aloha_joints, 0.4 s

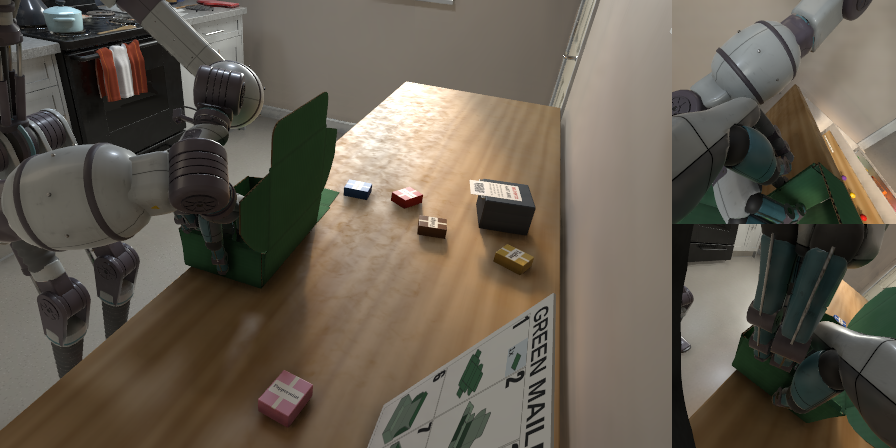R joints 50 32 -32 87 80 -92 -69, 663 -180 891, 0 0 -100, -16 99 0, 11, tips 21 40 155, 30 73 154, 7 70 153. L joints 56 19 -57 104 56 -57 -28, 609 -198 963, 26 -23 -94, -4 97 -25, 0, tips 21 -53 152, 29 -64 154, 7 -59 152. Torso joints 537. Base. Camera 1086 -780 1416, -29 80 -52, 92 38 7
[0.981, 0.325, -0.987, 1.814, 0.980, -0.998, -0.490, 0.00, 0.021, -0.053, 0.152, 0.029, -0.064, 0.154, 0.007, -0.059, 0.152, 0.873, 0.565, -0.551, 1.515, 1.391, -1.603, -1.209, 0.09, 0.021, 0.040, 0.155, 0.030, 0.073, 0.154, 0.007, 0.070, 0.153, 0.537, 0.000, 0.000, 0.000]

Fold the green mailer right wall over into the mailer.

[0.981, 0.325, -0.987, 1.815, 0.980, -0.999, -0.490, 0.00, 0.025, -0.082, 0.139, 0.029, -0.042, 0.144, 0.007, -0.053, 0.149, 0.870, 0.569, -0.549, 1.511, 1.394, -1.602, -1.218, 0.00, 0.023, 0.064, 0.147, 0.030, 0.061, 0.149, 0.006, 0.067, 0.152, 0.537, 0.000, 0.000, 0.000]
